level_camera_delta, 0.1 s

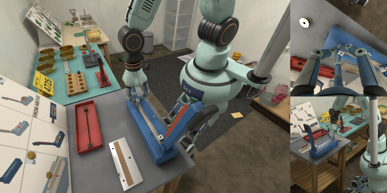R -43 414 443, 2 100 -5, 42 -5 -91, 6, tips 0 -6 143, 12 5 145, -12 4 144. Base. Camera 498, -1 67 74, 100 2 0

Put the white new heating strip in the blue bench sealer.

R500502500500500500512t500502499i464493474m535495475 B500500500
